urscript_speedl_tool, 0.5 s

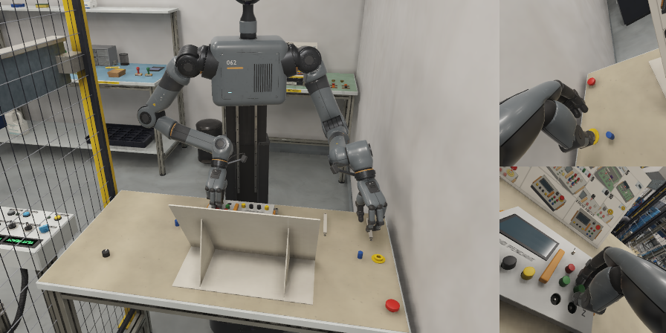R -118 812 1283, 0 100 0, -26 0 -96, 14, tips 17 30 123, 25 60 124, 6 60 124, -14 42 56. L 364 724 1030, 0 100 0, -34 0 94, 35, tips 17 -21 123, 26 -72 125, 6 -72 125, -13 -40 66. Camera 863, 0 45 89, 100 0 0

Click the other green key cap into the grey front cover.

speedl(in_tool([0.002, -0.001, -0.032, 0.00, 0.00, 0.00]), a=5) # right
rq_move(214) # right
set_thumb([0.000, 0.003, 0.000]) # right
set_index([0.001, 0.002, 0.000]) # right
set_middle([0.000, 0.005, 0.000]) # right
set_ring([0.000, -0.002, 0.006]) # right
speedl(in_tool([0.000, 0.000, 0.000, 0.00, 0.00, 0.00]), a=5) # left
rq_move(163) # left
set_thumb([0.000, 0.000, 0.000]) # left
set_index([0.000, 0.000, 0.000]) # left
set_middle([0.000, 0.000, 0.000]) # left
set_ring([0.000, 0.000, 0.000]) # left
